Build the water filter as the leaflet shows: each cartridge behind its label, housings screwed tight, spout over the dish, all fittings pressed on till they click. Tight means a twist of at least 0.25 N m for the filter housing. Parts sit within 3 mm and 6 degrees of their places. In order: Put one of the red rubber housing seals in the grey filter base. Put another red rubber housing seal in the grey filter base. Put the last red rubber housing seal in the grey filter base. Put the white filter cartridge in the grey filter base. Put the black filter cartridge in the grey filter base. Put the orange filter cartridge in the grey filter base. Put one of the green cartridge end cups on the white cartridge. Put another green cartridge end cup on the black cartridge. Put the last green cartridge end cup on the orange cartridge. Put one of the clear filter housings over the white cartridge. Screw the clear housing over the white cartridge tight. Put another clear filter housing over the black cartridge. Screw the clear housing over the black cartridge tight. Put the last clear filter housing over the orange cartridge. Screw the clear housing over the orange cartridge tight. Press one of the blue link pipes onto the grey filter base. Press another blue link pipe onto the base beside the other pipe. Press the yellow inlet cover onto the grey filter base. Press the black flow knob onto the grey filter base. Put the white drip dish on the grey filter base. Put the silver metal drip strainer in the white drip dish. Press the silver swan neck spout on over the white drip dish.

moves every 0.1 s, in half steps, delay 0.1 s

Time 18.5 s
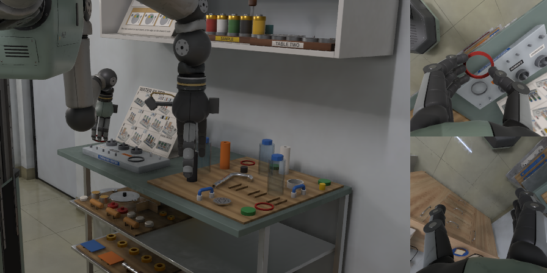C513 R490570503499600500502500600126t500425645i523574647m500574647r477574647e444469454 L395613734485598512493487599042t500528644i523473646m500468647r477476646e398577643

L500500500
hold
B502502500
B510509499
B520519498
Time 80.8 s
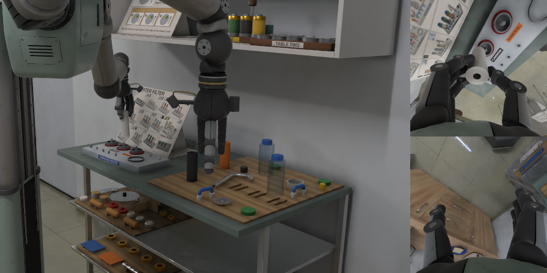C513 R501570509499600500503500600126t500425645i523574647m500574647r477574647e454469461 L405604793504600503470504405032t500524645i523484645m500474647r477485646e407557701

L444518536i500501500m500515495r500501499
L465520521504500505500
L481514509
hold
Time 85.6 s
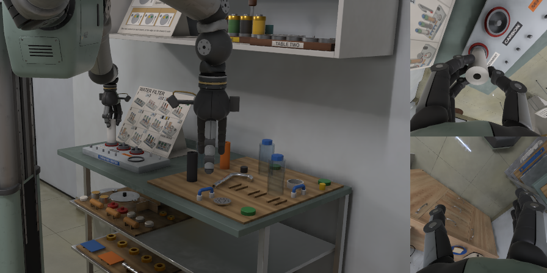C513 R501570509499600500503500600126t500425645i523574647m500574647r477574647e454469461 L392616801501600502469502405032t500523645i523484645m500474647r477485645e401547711

L498508499
L498506499
hold
hold
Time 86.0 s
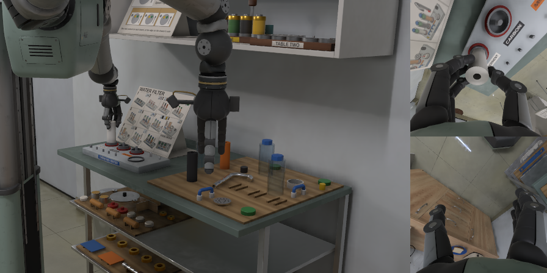C513 R501570509499600500503500600126t500425645i523574647m500574647r477574647e454469461 L392618802501600502469502405032t500523645i523484645m500474647r477485645e401547712

Lt500492498m500512497r500500501
Lt500497499m500504499r500500501
Lt500501500i500499500m500499500r500499500
hold
Lt500501500i500498500m500499500r500499499
Lt500501500i500498500r500498500
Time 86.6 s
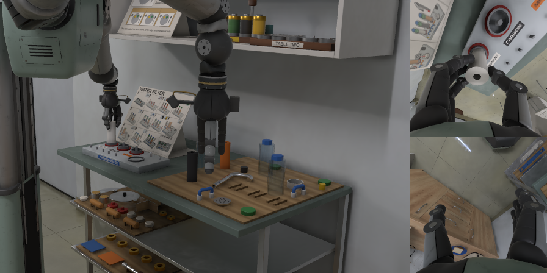C513 R501570509499600500503500600126t500425645i523574647m500574647r477574647e455469461 L392618801501600502469502405035t500525645i523484645m500472647r477485645e401547712

Lt500503500i500496500m500497500r500496500
Lt500507500i500491501m500493500r500490501
Lt500511500i500486501m500491500r500485501
Lt500508500i500487501r500486501
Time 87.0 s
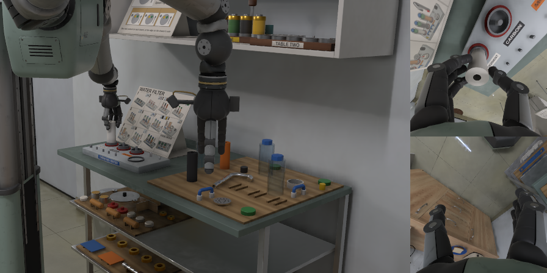C513 R501570509499600500503500600126t500425645i523574647m500574647r477574647e454469461 L392618801501600502469502405043t500529645i523478646m500468647r477479645e401547712

Lm500497500
hold
Li500498500m500502500r500497500
hold
Li500499500m500502500
hold
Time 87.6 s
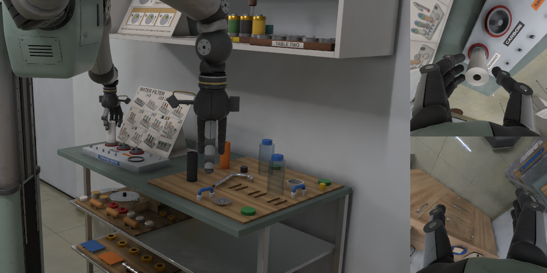C513 R501570509499600500503500600126t500425645i523574647m500574647r477574647e454469461 L392618801501600502469502405052t500535645i523467646m500465647r477466646e401547711

Lm500501500
L500494497t500502500i500498500m500500499r500499500
L500472497m500499500
L498450496t500501500m500499500
L505446494499502504500
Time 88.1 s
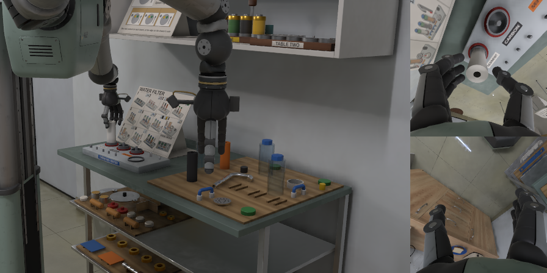C513 R501570509499600500503500600126t500425645i523574647m500574647r477574647e454469461 L392614801501600502469502405053t500536645i523465646m500465646r477465646e401547711

L515452486499506512500
L536460467500516524500
L562466446501528536500
L582474424504540535500
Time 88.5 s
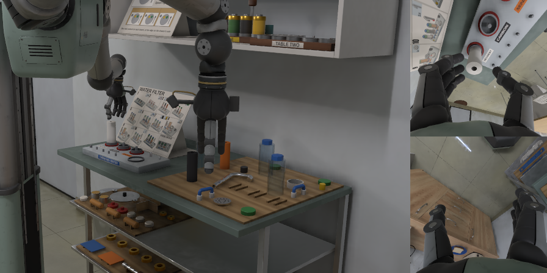C513 R501569509499600500503500600126t500425645i523574647m500574647r477574647e455469461 L398605796487599503461497408054t500536645i523465646m500465647r477465646e401552706

L592482411503550530500
L595490403500560520500
L595494403497566508500
L593498407491566499500
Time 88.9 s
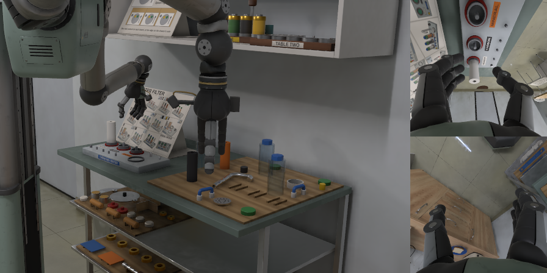C513 R501570509499600500503500600126t500425645i523574647m500574647r477574647e454469461 L418601778471595514429489430054t500536645i523465646m500465647r477465646e397564691

L593500409488566496500
L594504412489564495500
L596508412489564495500
L594508412491560496500
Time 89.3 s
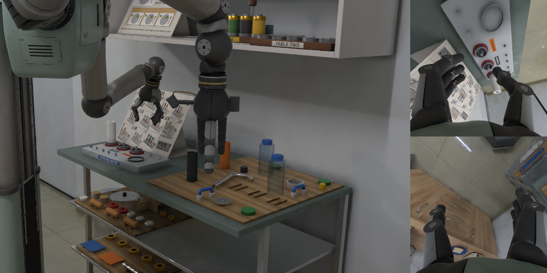C513 R501570509499600500503500600126t500425645i523574647m500574647r477574647e454469461 L439602758482597519405488473054t500536645i523465646m500465647r477465646e403572675

L593508407491558496500
L588508406494554495500
L585506404494550495500
L583506400492550494500
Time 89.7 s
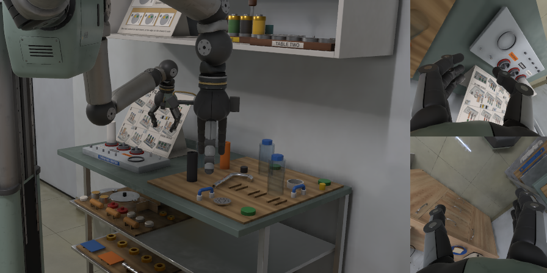C513 R501570509499600500503500600126t500425645i523574647m500574647r477574647e454469461 L460604738493598519402490516054t500536645i523465646m500465647r477465646e410575661

L579506399492550494500
L575508401491546496500
L573512403490542497500
L562516411488536499500
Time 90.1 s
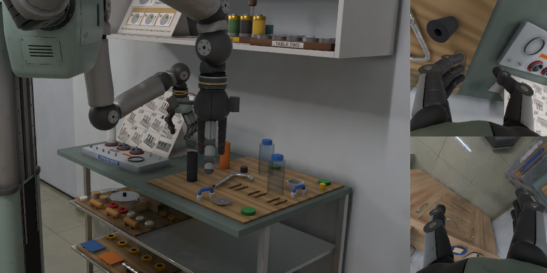C513 R501570509499600500503500600126t500425645i523574647m500574647r477574647e454469461 L478605715503599514414495550054t500536645i523465646m500465647r477465646e415576649

L548518421486530499500
L531520441483522503500
L515520459484514508500
L505512479488506506500
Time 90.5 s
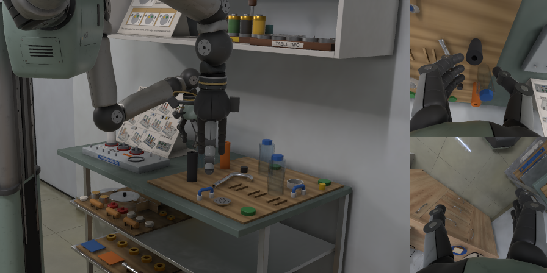C513 R501570509499600500503500600126t500425645i523574647m500574647r477574647e454469461 L487609701504600505425500566054t500536645i523465646m500465647r477465646e420576641

L499502494
hold
L497498500500500500500
hold
L499500502
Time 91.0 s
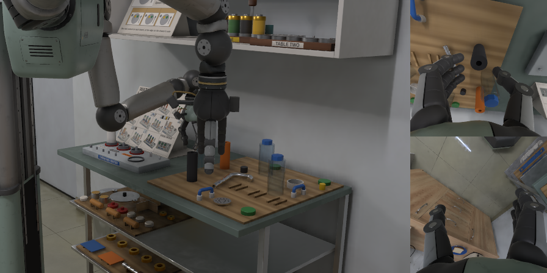C513 R501570509499600500503500600126t500425645i523574647m500574647r477574647e454469461 L487610697501600500427501568054t500536645i523465646m500465647r477465646e423575640

hold
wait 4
L498500503
hold
hold
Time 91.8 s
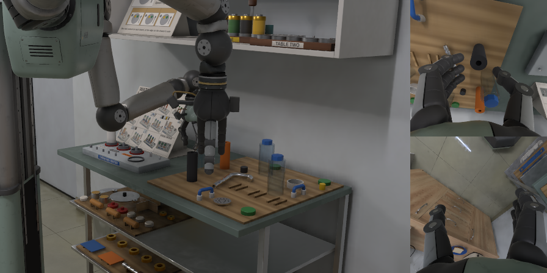C513 R501570509499600500503500600126t500425645i523574647m500574647r477574647e454469461 L488611698500600500427501568054t500536645i523465646m500465647r477465646e423575641

hold
L498516503
L496534505
L496540505
L498540503
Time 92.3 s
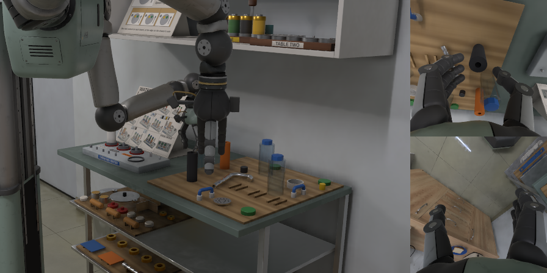C513 R501570509499600500503500600126t500425645i523574647m500574647r477574647e454469461 L487614698500600500427501568054t500536645i523465646m500465647r477465646e422576641

L497536500
L497530500
L497516500
L497506500
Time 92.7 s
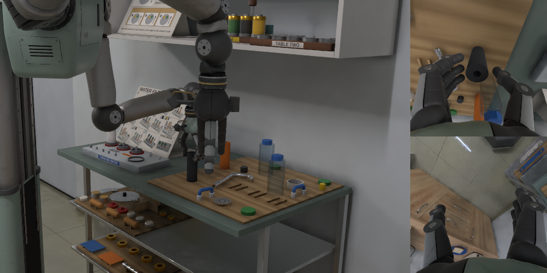C513 R501570509499600500503500600126t500425645i523574647m500574647r477574647e454469461 L487622699500600500427501568054t500536645i523465646m500465647r477465646e419576643

hold
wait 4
Lt500497500i500503500m500503500r500503500
Lt500493500i500507500m500507500r500506500
Lt500490500i500510500m500510500r500510500
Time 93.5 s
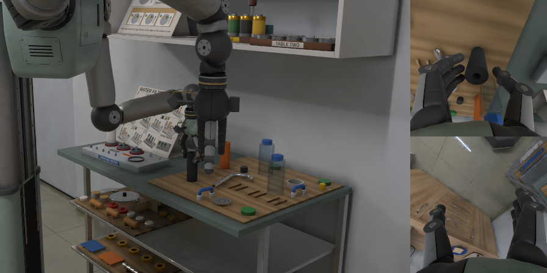C513 R501570509499600500503500600126t500425645i523574647m500574647r477574647e454469461 L487623699500600500427501568052t500535645i523466646m500466647r477466646e418576643

Lt500488500i500511500m500512500r500511500
Lt500489500i500511500m500511500r500511500
Lt500497499i500501500m500502499r500501500
Lt500494497i500500499m500504498r500500499
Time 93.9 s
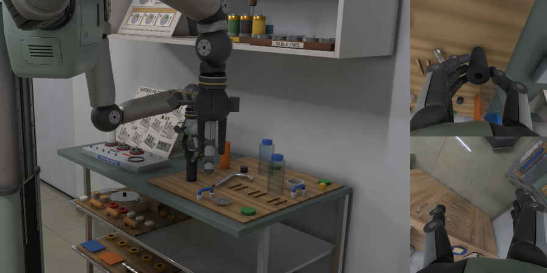C513 R501570509499600500503500600126t500425645i523574647m500574647r477574647e454469461 L487623699500600500427501568036t500527645i523477646m500473647r477477646e418576643

Lt500490496i500501499m500508497r500501499
hold
Lt500489497i500504499m500511497r500504499
Lm500512498
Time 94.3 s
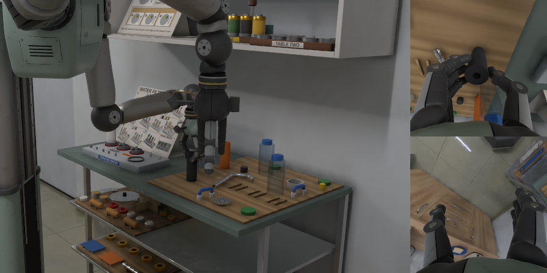C513 R501570509499600500503500600126t500425645i523574647m500574647r477574647e454469461 L487623699500600500427501568034t500524644i523478646m500472647r477479645e418576643

Li500504499m500513497
Lm500514497
L499490502502500501500r500501500
L498476503
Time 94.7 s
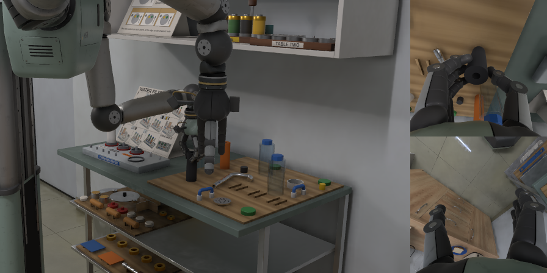C513 R501570509499600500503500600126t500425645i523574647m500574647r477574647e454469461 L487623699500600500427500568034t500523644i523480645m500472647r477481645e418576643

L488466513503498502500
L476464530506494502500
L455466551509490501500
L433468575509486501500
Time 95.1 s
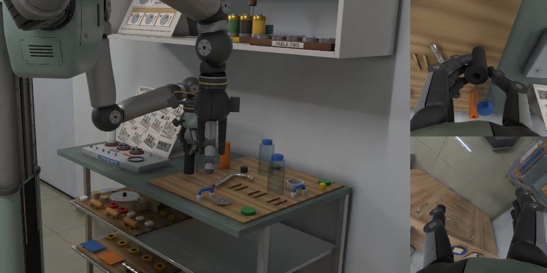C513 R501570509499600500503500600126t500425645i523574647m500574647r477574647e454469461 L484616703499600503425497566034t500523644i523480645m500472647r477481645e418576644

L418472589508484499500
L415474594505484496500
L412478594504484498500
L412480597506482499500
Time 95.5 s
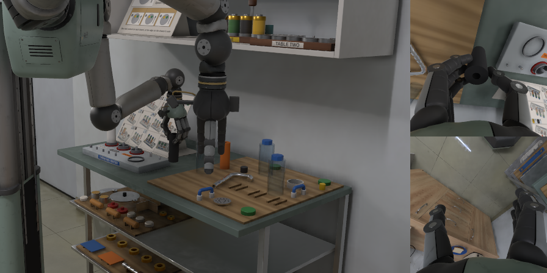C513 R501570509499600500503500600126t500425645i523574647m500574647r477574647e454469461 L467611723500600508418495557034t500523644i523480645m500472647r477482645e417576647

L414482598506482499500
L413480600503482500500
L414480601500482500500
L414482601500480500500
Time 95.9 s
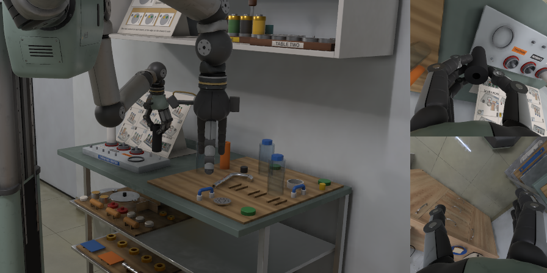C513 R501570509499600500503500600126t500425645i523574647m500574647r477574647e454469461 L448607744500600510411495545034t500523644i523480645m500472647r477482645e419576656

L415484599500480500500
L415484599496482499500
L412488597491482499500
L412494594490480497500
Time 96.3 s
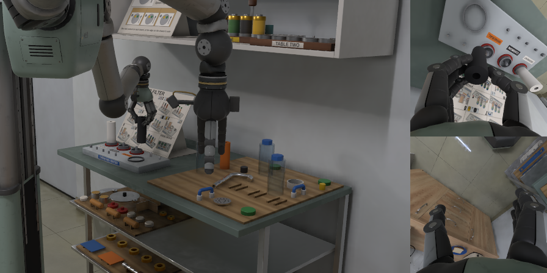C513 R501570509499600500503500600126t500425645i523574647m500574647r477574647e454469461 L430604766499600506405498532033t500523644i523480645m500472647r477482645e418571674

L416502585492482497500
L424510571494484495500
L438516551495486496500t500491498m500515496r500501500
L456520533498490499500
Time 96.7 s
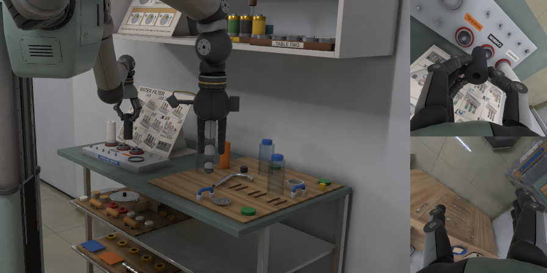C513 R501569509499600500503500600126t500425645i523574647m500574647r477574647e454469461 L413605784503600499402503519033t500523644i523480645m500472647r477482645e412562694

L473518517501494498500
L488508503501498498500
hold
hold
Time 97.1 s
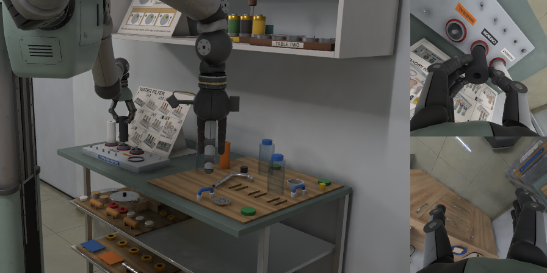C513 R501570509499600500503500600126t500425645i523574647m500574647r477574647e454469461 L408609787504600498401504515034t500524644i523480645m500473647r477482645e409559699

hold
hold
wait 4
L498496496
hold
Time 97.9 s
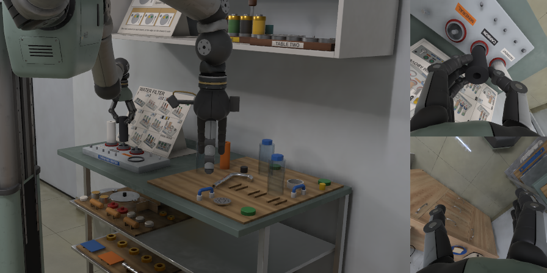C513 R501570509499600500503500600126t500425645i523574647m500574647r477574647e454469461 L408609787504600499401504515034t500524644i523480645m500473647r477482645e409559698

hold
hold
L498500499502500501500
L500502500505500504500
hold
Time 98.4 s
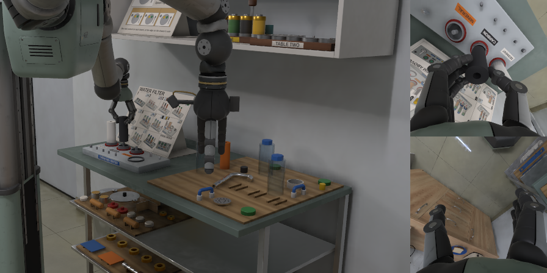C513 R501570509499600500503500600126t500425645i523574647m500574647r477574647e454469461 L408609787503600499401503515034t500524644i523480645m500473647r477482645e409560698

hold
L497498498501500498500
hold
L498498499
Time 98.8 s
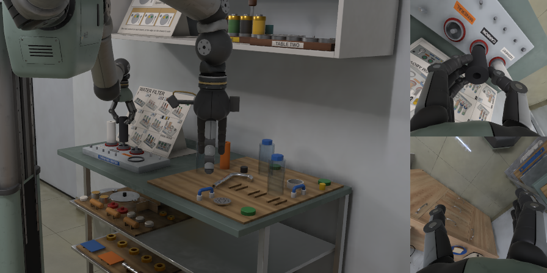C513 R501570509499600500503500600126t500425645i523574647m500574647r477574647e454469461 L408609787502600501401502515034t500524644i523480645m500473647r477482645e408560697

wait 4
L497498500
L497500500
L497504498
L497508498
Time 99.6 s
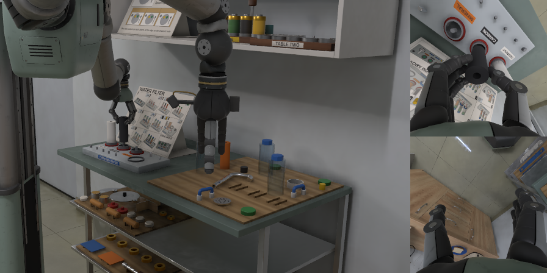C513 R501570509499600500503500600126t500425645i523574647m500574647r477574647e454469461 L408610787502600501401502515034t500524644i523480645m500473647r477482645e408560697

L498508499
L498506499
L498506499
L497508498
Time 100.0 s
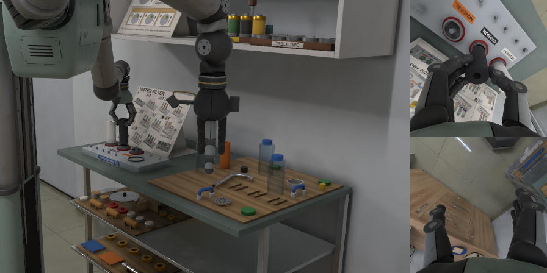C513 R501570509499600500503500600126t500425645i523574647m500574647r477574647e454469461 L408612787502600501401502515034t500524644i523480645m500473647r477482645e408560697

L498508496
L500508497
L498508499
L498508499
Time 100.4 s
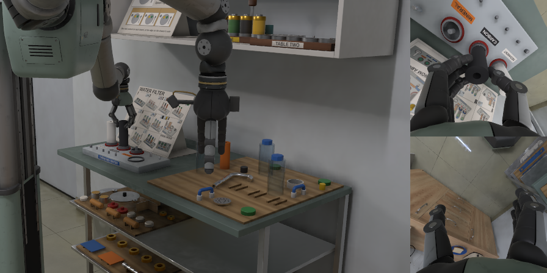C513 R501570509499600500503500600126t500425645i523574647m500574647r477574647e454469461 L408614787502600501401502515034t500524644i523480645m500473647r477482645e408560697

L498506499
L498506499
L498508499
L498508499i500502500m500516495
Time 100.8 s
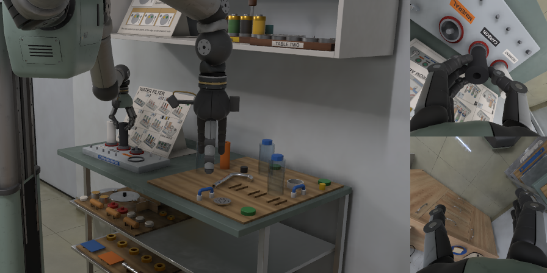C513 R501570509499600500503500600126t500425645i523574647m500574647r477574647e454469461 L408616787502600501401502515034t500524644i523480645m500473647r477482645e407560697

L497506498
L497504498
hold
hold
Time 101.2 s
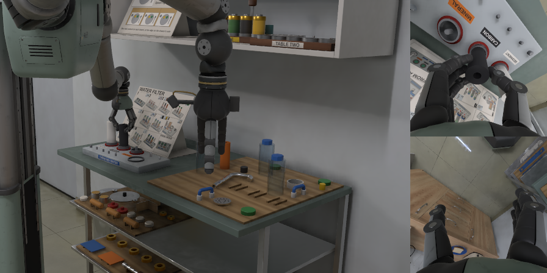C513 R501570509499600500503500600126t500425645i523574647m500574647r477574647e454469461 L408618787502600501401502515033t500524645i523481645m500473647r477482645e407560697

L500500497t500492498m500511497
Lt500497499i500501500m500504499
Lt500501500i500499500m500499500
Lr500499500
Lt500501500i500499500r500498500
Lt500501500i500498500m500499500
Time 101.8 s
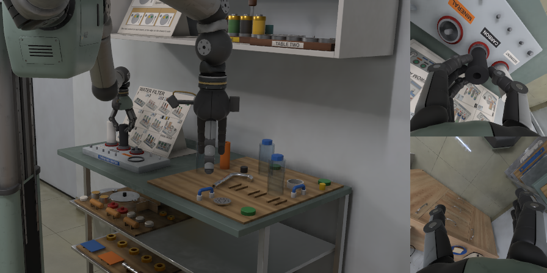C513 R501570509499600500503500600126t500425645i523574647m500574647r477574647e454469461 L408618787502600501401502515036t500525645i523480646m500471647r477482645e407560697

Lt500503500i500496500m500497500r500496500
Lt500508500i500490500m500493500r500491501
Lt500510500i500488500m500491499r500487501
Lt500508500i500491501m500495500r500489502
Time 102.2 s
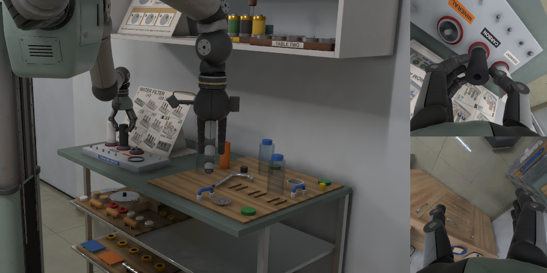C513 R501570509499600500503500600126t500425645i523574647m500574647r477574647e454469461 L408618787502600501401502515045t500530645i523474646m500467647r477476645e407560697

Li500495501m500499500r500492501
Lt500502500m500502500
Li500499500
Li500499500m500502500
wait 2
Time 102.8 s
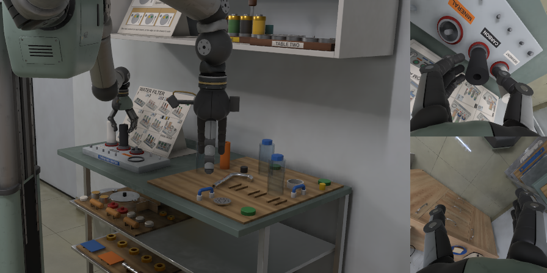C513 R501570509499600500503500600126t500425645i523574647m500574647r477574647e454469461 L408618787502600501401502515052t500535645i523466647m500465647r477466646e407560697

L498472499t500501500i500499500m500499500r500499500
L498450499m500499500
L505446496i500499500
L515454493500502500500
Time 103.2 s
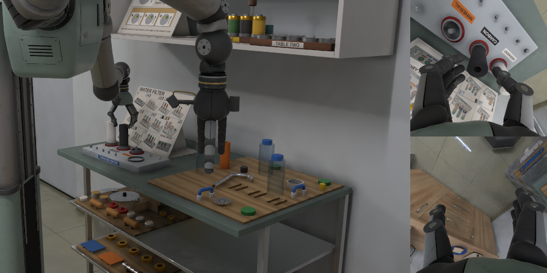C513 R501570509499600500503500600126t500425645i523574647m500574647r477574647e454469461 L408612787502600501401502515053t500536645i523466646m500465647r477466646e408560697

L538460485497504500500
L565466478497508500500
L594478469496510499500
L610490464496510499500
